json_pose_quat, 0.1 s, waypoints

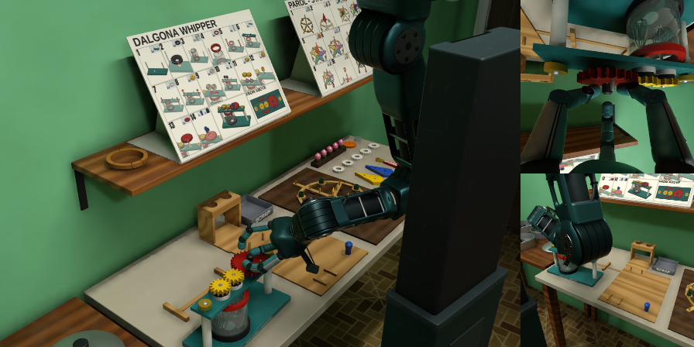R 280 155 973, 72 40 -57, -17 90 40, 28, tips 0 -21 153, 22 13 154, -17 10 153. Base. Camera -525 797 1698, 68 -57 -45, -64 -77 0
{"arm": {"position": [0.280, 0.155, 0.973], "rotation": [0.403, 0.004, 0.887, 0.225], "gripper": 0.028, "thumb": [0.000, -0.021, 0.153], "index": [0.022, 0.013, 0.154], "middle": [-0.017, 0.010, 0.153]}, "base": [0.000, 0.000, 0.000]}

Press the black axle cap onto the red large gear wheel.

{"arm": {"position": [0.276, 0.153, 0.970], "rotation": [0.399, 0.004, 0.889, 0.223], "gripper": 0.026, "thumb": [0.000, -0.021, 0.152], "index": [0.020, 0.012, 0.154], "middle": [-0.017, 0.010, 0.152]}}
